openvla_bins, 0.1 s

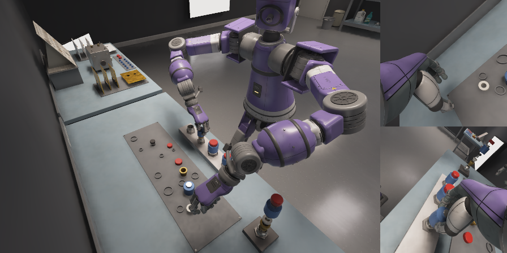R 56 17 1029, 2 76 65, 55 54 -64, 30, tips 15 23 124, 25 68 125, 6 69 125, -10 43 56. L 51 253 667, 2 76 65, 92 -27 30, 50, tips 15 -14 125, 24 -79 126, 6 -79 126, -10 -40 66. Base. Camera 789, -2 -76 -65

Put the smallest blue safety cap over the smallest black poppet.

128 131 131 128 128 128 41 128 128 128 128 128 128 128 128 128 128 128 128 128 128 128 128 128 128 132 128 128 128 128 128 128 128 128 128 128 128 128 128 128 128
